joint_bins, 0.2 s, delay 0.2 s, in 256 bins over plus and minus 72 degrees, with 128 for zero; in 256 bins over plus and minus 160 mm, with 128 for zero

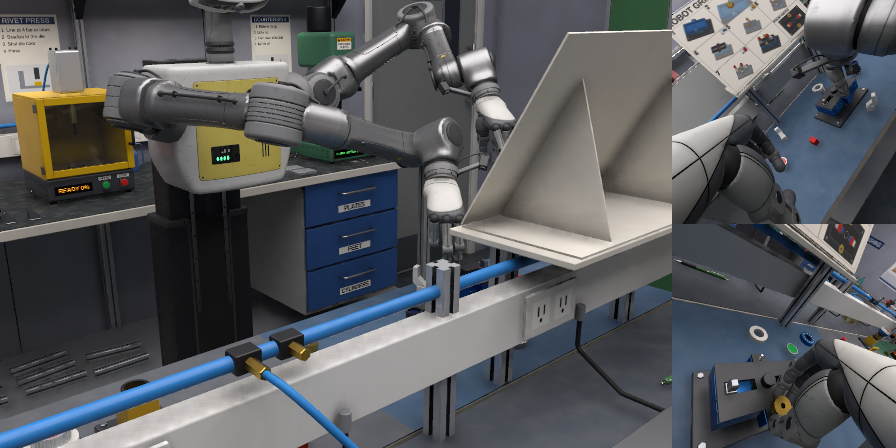R joints 94 6 -90 80 68 -99 137, 633 146 88, 0 1 -100, 72 -69 -1, 18, tips 16 33 134, 26 67 135, 7 68 135, -11 47 60. L joints 15 117 -21 134 87 -34 29, 501 419 213, 0 0 -100, -94 34 0, 12, tips 16 -31 122, 18 -71 123, 7 -47 80, -11 -43 71. Torso joints 709. Camera 1451 -762 501, -76 59 -27, 62 79 -2

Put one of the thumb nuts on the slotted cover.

128 136 125 141 118 140 112 53 128 126 128 128 129 128 128 129 128 128 128 128 128 128 128 128 128 128 128 29 128 128 128 128 128 128 128 128 128 128 128 128 128
